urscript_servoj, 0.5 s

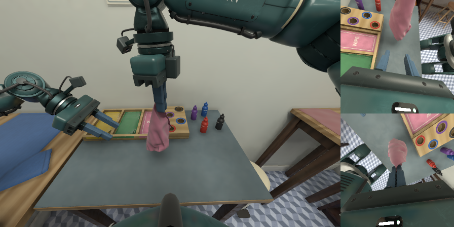R joints 121 9 -85 90 -58 102 13, 356 22 237, -2 -5 -100, 95 -31 -1, 2. L joints 102 76 -94 119 -44 66 -58, 366 184 140, -4 -75 -66, -100 5 0, 40. Torso joints 254. Base. Head 0 37. Camera 116 0 395, 80 0 -60, 0 -100 0
servoj([2.1056, 0.1616, -1.4837, 1.5695, -1.0175, 1.7807, 0.2246]) # right
rq_move(251) # right
servoj([1.7820, 1.3335, -1.6393, 2.0686, -0.7744, 1.1506, -1.0061]) # left
rq_move(162) # left
set_torso([0.254])
set_base([0.000, 0.000, 0.0000])
set_head([0.0002, 0.6491])

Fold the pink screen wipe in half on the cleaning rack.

servoj([2.1061, 0.1614, -1.4838, 1.5695, -1.0175, 1.7807, 0.2238]) # right
rq_move(255) # right
